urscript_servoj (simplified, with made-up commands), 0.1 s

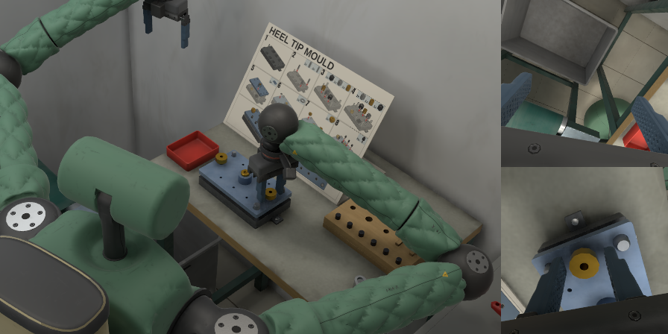R joints 84 34 -66 128 -82 109 28, 549 -39 71, 0 1 -100, -92 40 0, 43. L joints 95 57 -68 90 93 -115 34, 797 453 189, 0 0 -100, 0 -100 0, 110. Torso joints 450. Camera -594 -631 1283, 65 37 -66, 54 -84 6
right: servoj([1.4606, 0.5864, -1.1501, 2.2286, -1.4322, 1.9000, 0.4805])
right: rq_move(156)
left: servoj([1.6535, 0.9887, -1.1955, 1.5714, 1.6161, -2.0089, 0.6008])
left: rq_move(0)
set_torso([0.450])

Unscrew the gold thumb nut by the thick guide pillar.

right: servoj([1.4601, 0.5875, -1.1486, 2.2292, -1.4336, 1.8980, 0.4793])
right: rq_move(159)
